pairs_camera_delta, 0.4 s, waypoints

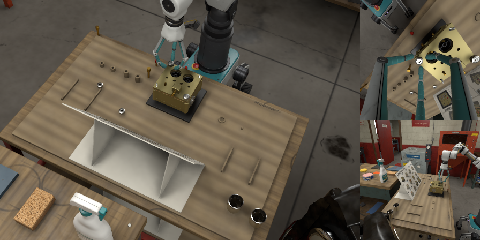R -33 -207 1497, -7 56 83, -20 80 -56, 38, tips 0 -26 200, 21 13 199, -19 15 199. Base. Camera 1250, 7 -56 -83

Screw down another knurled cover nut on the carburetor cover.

position x=-7 y=+1 z=-2 rotation rx=+1.3 ry=-10.5 rz=-15.6 grip=+2 thumb thumb_x=+0 thumb_y=+0 thumb_z=+0 index index_x=+2 index_y=+0 index_z=+0 middle middle_x=-2 middle_y=-1 middle_z=+1 | base forward=+0 left=+0 turn_left=+0.0
